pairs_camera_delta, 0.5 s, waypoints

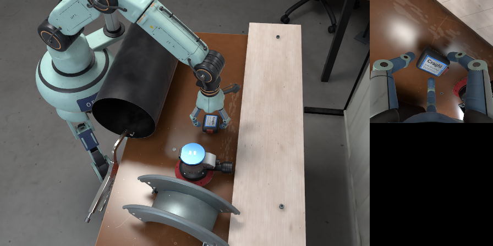R 89 -14 1275, 8 58 81, -16 81 -57, 75, tips 0 -46 147, 39 22 147, -39 22 147. Camera 1065, -8 -59 -81

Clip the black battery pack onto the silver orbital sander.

position x=+1 y=+10 z=+12 rotation rx=+0.0 ry=+0.1 rz=+0.0 grip=+2 thumb thumb_x=+0 thumb_y=-1 thumb_z=+0 index index_x=+1 index_y=+0 index_z=+0 middle middle_x=-1 middle_y=+0 middle_z=+0
